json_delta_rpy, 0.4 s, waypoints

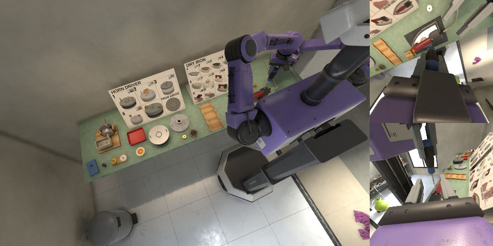R 371 -240 241, -39 92 -6, 92 39 0, 43. L 335 -155 293, 1 0 -100, -64 -77 -1, 29. Base. Camera -103 511 1108, 42 -11 -90, -42 -90 -9

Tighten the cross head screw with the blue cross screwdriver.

{"right": {"position": {"x": -0.2, "y": -0.1, "z": 0.1}, "rotation": {"roll": 0.0, "pitch": -0.1, "yaw": 0.0}}, "left": {"position": {"x": 0.6, "y": -0.3, "z": -1.7}, "rotation": {"roll": -0.1, "pitch": 0.1, "yaw": 34.0}, "grip": 0.25}}
